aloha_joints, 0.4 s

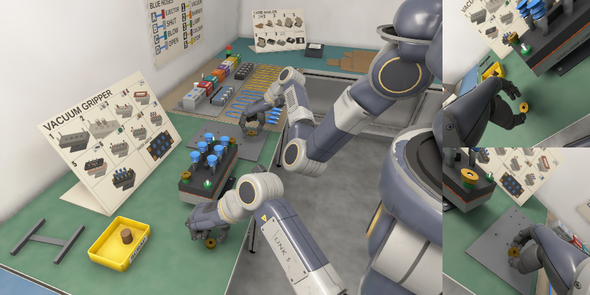R joints 11 30 52 89 12 -96 -69, 435 -449 868, 0 0 -100, 98 17 0, 19, tips 15 30 124, 24 64 125, 6 63 125, -10 41 57, -21 41 52. L joints -108 4 67 107 -27 -79 38, 390 13 844, 0 0 -100, -100 0 0, 36, tips 16 -21 124, 24 -72 126, 6 -73 125, -10 -40 66, -21 -39 60. Torso joints 615. Base. Camera 194 401 1411, 32 -75 -57, -92 -40 0
[-1.882, 0.069, 1.177, 1.873, -0.465, -1.384, 0.657, 0.38, 0.016, -0.021, 0.124, 0.024, -0.072, 0.126, 0.006, -0.073, 0.125, -0.010, -0.040, 0.066, -0.021, -0.039, 0.060, 0.194, 0.522, 0.905, 1.558, 0.209, -1.671, -1.207, 0.19, 0.015, 0.030, 0.124, 0.024, 0.064, 0.125, 0.006, 0.063, 0.125, -0.010, 0.041, 0.057, -0.021, 0.041, 0.052, 0.615, 0.000, 0.000, 0.000]

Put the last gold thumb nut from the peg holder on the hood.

[-1.883, 0.069, 1.177, 1.873, -0.465, -1.384, 0.658, 0.38, 0.015, -0.022, 0.124, 0.024, -0.072, 0.126, 0.007, -0.073, 0.125, -0.010, -0.040, 0.066, -0.021, -0.039, 0.060, 0.182, 0.585, 0.837, 1.599, 0.198, -1.802, -1.212, 0.04, 0.016, 0.046, 0.119, 0.023, 0.056, 0.123, 0.006, 0.055, 0.122, -0.010, 0.043, 0.055, -0.021, 0.042, 0.051, 0.615, 0.000, 0.000, 0.000]
